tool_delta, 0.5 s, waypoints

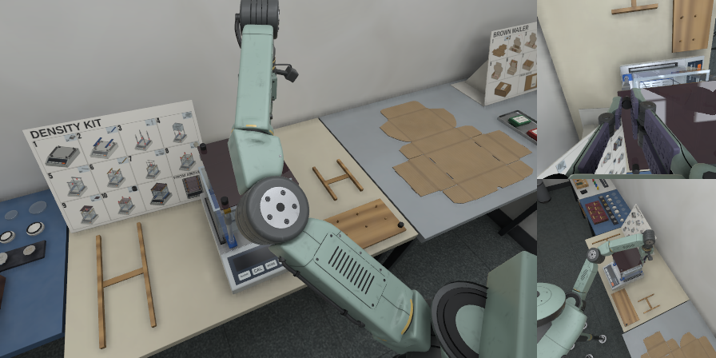R -13 445 563, 0 100 0, 28 0 -96, 12. Base. Camera 1542, 1 76 65, 100 -1 0

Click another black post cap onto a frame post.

R500500504501500500488 B500500500
